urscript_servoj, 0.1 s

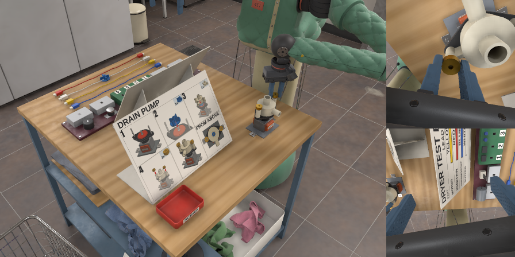R joints 101 34 -70 96 -77 115 -113, 750 -116 469, 0 0 -100, 0 -100 0, 110. L joints 76 63 -76 134 86 -96 111, 559 258 137, -1 0 -100, 67 -74 -1, 25. Torso joints 691. Base. Camera 1681 646 948, -62 -43 -65, -57 82 0
servoj([1.7663, 0.5938, -1.2155, 1.6781, -1.3475, 2.0058, -1.9797]) # right
rq_move(0) # right
servoj([1.3259, 1.1004, -1.3178, 2.3311, 1.5092, -1.6738, 1.9451]) # left
rq_move(198) # left
set_torso([0.691])
set_base([0.000, 0.000, 0.0000])

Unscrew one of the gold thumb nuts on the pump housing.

servoj([1.7665, 0.5938, -1.2154, 1.6787, -1.3472, 2.0059, -1.9789]) # right
servoj([1.3107, 1.0989, -1.2959, 2.3308, 1.5092, -1.6831, 2.4159]) # left
rq_move(254) # left
set_base([0.000, 0.000, 0.0001])
